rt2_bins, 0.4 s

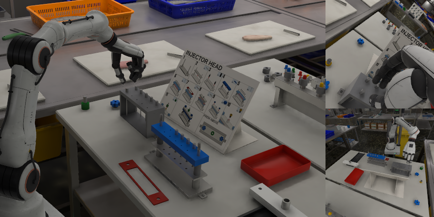R 693 242 1042, 7 -2 -100, 98 -18 7, 24, tips 22 44 176, 33 89 178, 9 89 178, -14 57 94, -30 55 85. Base. Camera -425 -1088 1811, 62 63 -46, 72 -69 4

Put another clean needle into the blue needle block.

0 131 140 118 128 128 128 211 128 128 128 128 128 128 128 128 128 128 128 128 128 128 128 128 128 128
